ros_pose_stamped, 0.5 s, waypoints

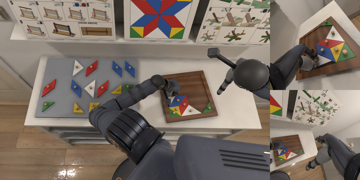R 433 86 465, 0 0 -100, 100 0 0, 96, tips 15 -12 123, 21 106 124, 4 106 125, -13 107 122, -28 104 102. L 460 249 36, 0 0 -100, -86 50 0, 6, tips 15 -35 124, 23 -55 125, 6 -57 126, -10 -41 64, -21 -40 58. Base. Camera -24 141 1057, 33 25 -91, 65 -76 3
right_pose: {position: {x: 0.4327, y: 0.0860, z: 0.4649}, orientation: {x: 0.707, y: 0.707, z: 0.000, w: 0.000}}
right_gripper: {position: 0.0960}
right_thumb: {thumb_x: 0.0149, thumb_y: -0.0120, thumb_z: 0.1231}
right_index: {index_x: 0.0211, index_y: 0.1056, index_z: 0.1242}
right_middle: {middle_x: 0.0039, middle_y: 0.1062, middle_z: 0.1253}
right_ring: {ring_x: -0.0126, ring_y: 0.1067, ring_z: 0.1216}
right_little: {little_x: -0.0282, little_y: 0.1043, little_z: 0.1022}
left_pose: {position: {x: 0.4602, y: 0.2494, z: 0.0360}, orientation: {x: -0.499, y: 0.867, z: -0.001, w: 0.001}}
left_gripper: {position: 0.0056}
left_thumb: {thumb_x: 0.0153, thumb_y: -0.0354, thumb_z: 0.1245}
left_index: {index_x: 0.0234, index_y: -0.0548, index_z: 0.1253}
left_middle: {middle_x: 0.0061, middle_y: -0.0572, middle_z: 0.1259}
left_ring: {ring_x: -0.0101, ring_y: -0.0407, ring_z: 0.0643}
left_little: {little_x: -0.0215, little_y: -0.0396, little_z: 0.0579}
base: {forward: 0.0000, left: 0.0000, turn_left: 0.000}

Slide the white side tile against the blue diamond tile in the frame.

right_pose: {position: {x: 0.4328, y: 0.0860, z: 0.4647}, orientation: {x: 0.707, y: 0.707, z: 0.000, w: 0.000}}
left_pose: {position: {x: 0.4472, y: 0.2461, z: 0.0360}, orientation: {x: -0.492, y: 0.870, z: 0.001, w: -0.002}}
left_gripper: {position: 0.0000}
left_thumb: {thumb_x: 0.0154, thumb_y: -0.0399, thumb_z: 0.1233}
left_index: {index_x: 0.0238, index_y: -0.0542, index_z: 0.1256}
left_middle: {middle_x: 0.0059, middle_y: -0.0542, middle_z: 0.1246}
left_ring: {ring_x: -0.0102, ring_y: -0.0410, ring_z: 0.0640}
left_little: {little_x: -0.0212, little_y: -0.0395, little_z: 0.0583}
base: {forward: 0.0000, left: 0.0001, turn_left: 0.000}
